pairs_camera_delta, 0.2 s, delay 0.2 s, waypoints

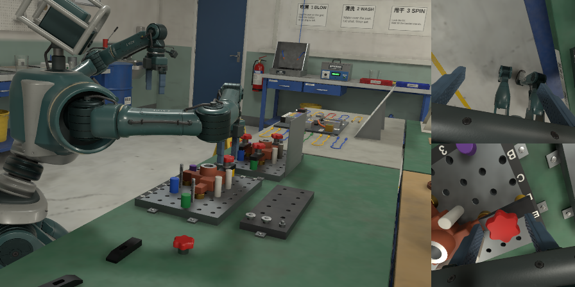R 38 45 1401, -6 97 24, 61 -15 78, 64. L -230 -207 1648, -6 97 24, 52 24 -82, 110. Base. Camera 467, 7 -97 -24

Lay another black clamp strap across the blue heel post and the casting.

R: position x=+0 y=-2 z=+0 rotation rx=+0.0 ry=-0.3 rz=+0.0 | L: position x=+0 y=+0 z=+0 | base forward=+0 left=+0 turn_left=+0.0
